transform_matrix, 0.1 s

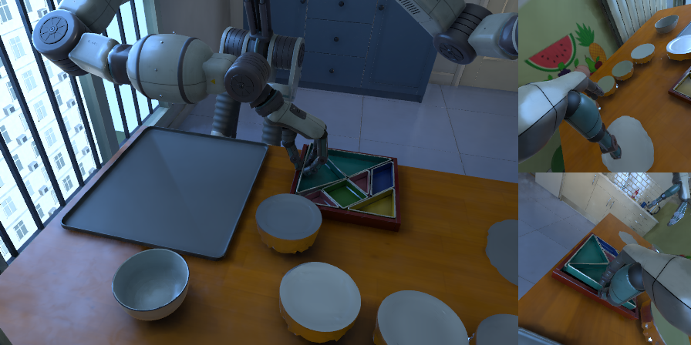R 361 302 50, -1 8 -100, -15 99 8, 1, tips 22 46 153, 31 67 155, 6 67 156. L 420 764 229, 0 0 -100, -98 18 0, 119, tips 21 13 152, 30 -130 154, 6 -130 154. Camera 1086 469 596, -74 -29 -62, -38 93 2
right matrix: -0.989 -0.151 -0.007 0.361 -0.151 0.985 0.082 0.302 -0.005 0.082 -0.997 0.050; gripper: 0.001; thumb: 0.022 0.046 0.153; index: 0.031 0.067 0.155; middle: 0.006 0.067 0.156
left matrix: -0.176 -0.984 0.000 0.420 -0.984 0.176 0.002 0.764 -0.002 0.001 -1.000 0.229; gripper: 0.119; thumb: 0.021 0.013 0.152; index: 0.030 -0.130 0.154; middle: 0.006 -0.130 0.154

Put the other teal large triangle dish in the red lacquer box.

right matrix: -0.989 -0.151 -0.007 0.361 -0.151 0.985 0.083 0.302 -0.005 0.083 -0.997 0.050; gripper: 0.002; thumb: 0.022 0.045 0.153; index: 0.031 0.068 0.155; middle: 0.005 0.067 0.155
